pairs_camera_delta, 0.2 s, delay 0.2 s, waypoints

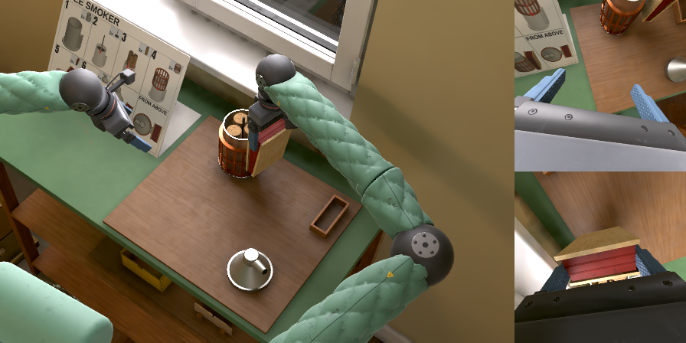R 29 -88 1714, -5 59 81, -74 51 -42, 92. L -283 -99 1657, 40 34 85, 47 72 -50, 110. Camera 2320, 5 -59 -81

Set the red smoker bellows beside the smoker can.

R: position x=+0 y=+1 z=+2 grip=-10 | L: position x=+1 y=+0 z=+0 rotation rx=+0.0 ry=-0.1 rz=+0.1
